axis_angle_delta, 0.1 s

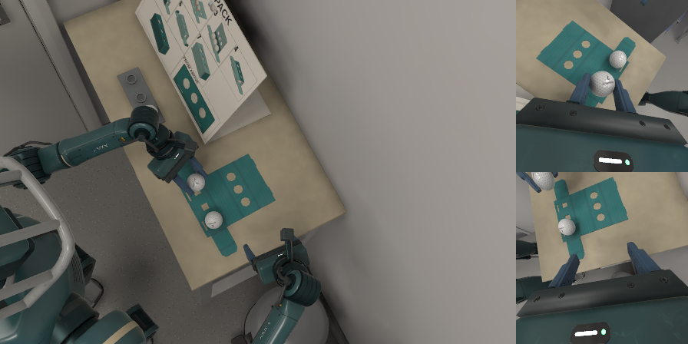R 460 -264 87, 25 59 -77, 92 -39 -1, 88. L 448 -44 81, 7 -66 -75, -99 -12 1, 41. Base. Camera 181 -340 1478, 27 14 -95, 68 -73 8

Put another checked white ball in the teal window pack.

right position: 0.0 0.0 0.0
left position: -0.7 -2.5 -1.5; rotation: -0.14 -0.16 -0.98 2.1; gripper: 3.5
base: 0.0 0.0 0.0
